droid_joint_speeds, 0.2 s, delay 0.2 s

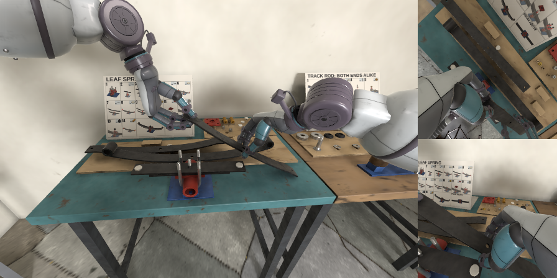R joints 116 65 -71 126 68 -61 79, 694 -151 110, 2 50 -87, 100 -7 -1, 39, tips 21 26 153, 30 85 154, 5 86 154. L joints -14 141 60 104 133 -65 134, 707 23 214, -7 -85 -52, -9 -52 85, 0, tips 22 -45 153, 31 -66 154, 6 -65 154. Torso joints 281. Base. Head -4 31. Camera 268 -6 403, 85 -6 -52, -7 -100 0

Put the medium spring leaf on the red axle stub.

[0.04, -0.03, 0.00, -0.01, 0.02, -0.07, -0.01, 0.79, 0.000, 0.000, 0.000, 0.000, 0.000, 0.000, 0.000, 0.000, 0.000, 0.00, -0.04, 0.00, 0.03, 0.00, 0.03, 0.01, 1.00, 0.000, 0.000, 0.000, 0.000, 0.000, 0.000, 0.000, 0.000, 0.000, 0.000, 0.000, 0.000, 0.00, 0.00, 0.00]
